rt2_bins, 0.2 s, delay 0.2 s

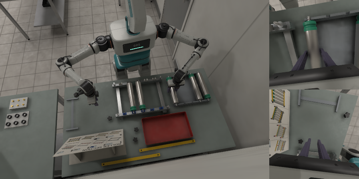R 420 -390 1018, -1 0 -100, -99 11 1, 30. L 431 238 886, 0 0 -100, 11 99 0, 58. Base. Camera 914 -221 2127, -42 11 -90, 27 96 -1

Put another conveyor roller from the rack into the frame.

0 128 128 128 128 128 128 195 128 128 128 128 128 128 177 128 128 128
